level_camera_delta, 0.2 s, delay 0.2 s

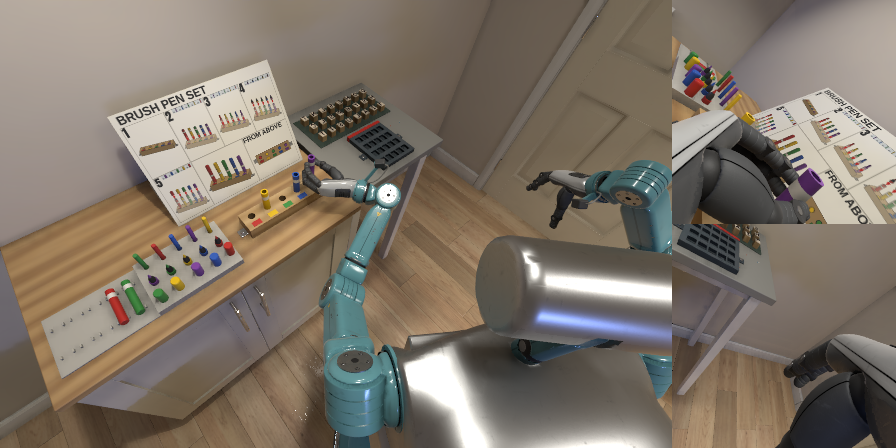R 557 602 492, 0 100 0, -10 0 99, 96, tips 15 -12 123, 21 106 124, 4 106 125. L -29 629 620, -60 1 80, 80 1 60, 13, tips 15 -32 124, 21 -60 125, 4 -60 125. Base. Camera 742, 5 82 56, 100 -6 0

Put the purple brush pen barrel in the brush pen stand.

L496509503498500497487t500490497i500505498m500504498 B500500500
